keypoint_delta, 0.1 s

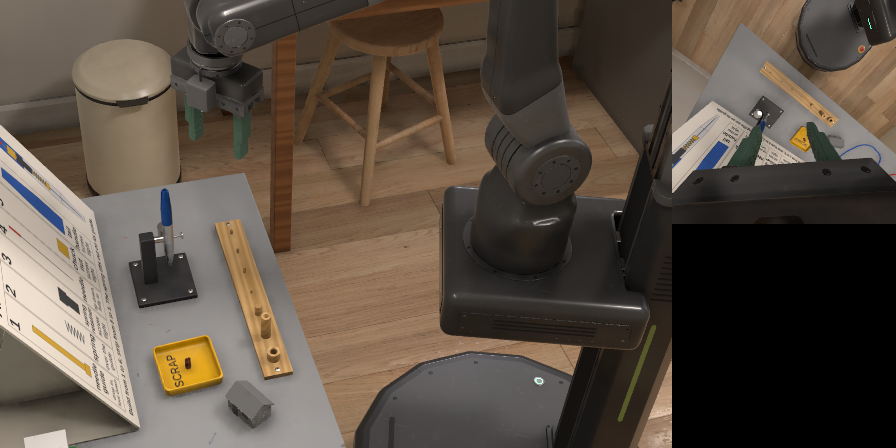R -109 931 1143, 0 100 0, 87 0 -50, 60. Camera 1991, 3 69 73, 100 -5 0

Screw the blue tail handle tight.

R520499504498501495502501502
